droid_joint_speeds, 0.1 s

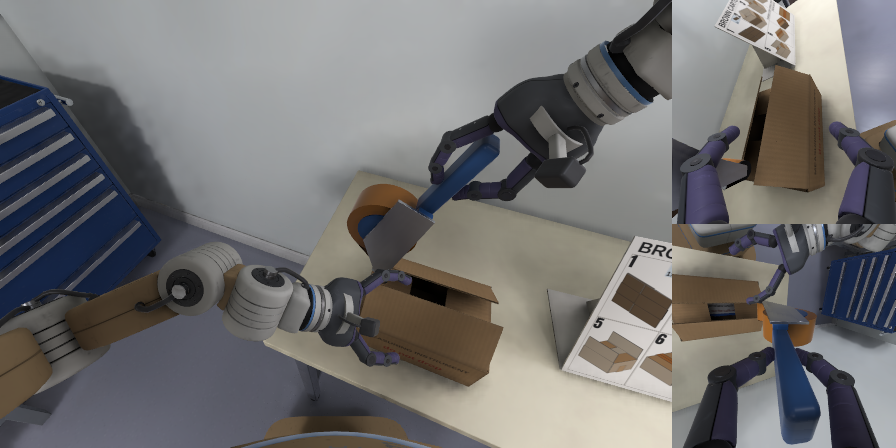R joints 114 44 -78 123 -74 18 111, 370 -143 413, 24 45 -86, 31 81 51, 16, tips 0 -17 146, 0 16 146. L joints 40 17 -66 115 -47 -35 114, 286 -100 202, 15 -81 -57, -84 20 -50, 105, tips 0 61 146, 0 -61 146. Torso joints 580. Base. Head 0 50. Camera 95 -1 665, 64 0 -77, 0 -100 0

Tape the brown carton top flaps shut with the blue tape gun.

[0.22, -1.14, -0.60, -0.91, 0.11, -0.02, 0.02, 0.99, 0.000, 0.000, 0.000, 0.000, 0.000, 0.000, -0.32, -0.50, 0.04, -0.50, 0.59, -0.41, 0.31, 0.16, 0.000, 0.000, 0.000, 0.000, 0.000, 0.000, 0.005, 0.000, 0.000, 0.00, 0.00, 0.00]
